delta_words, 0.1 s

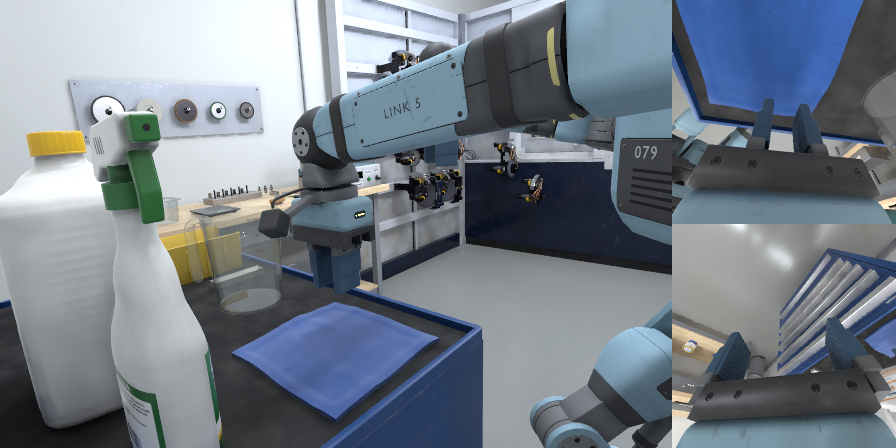R 200 53 771, 0 100 0, -3 0 -100, 94. L -13 173 471, 1 100 0, -70 0 71, 27. Camera 244, -2 21 98, 100 8 0

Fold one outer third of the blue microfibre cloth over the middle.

R right 0 L left 39 down 16 away 5 tipaway 0
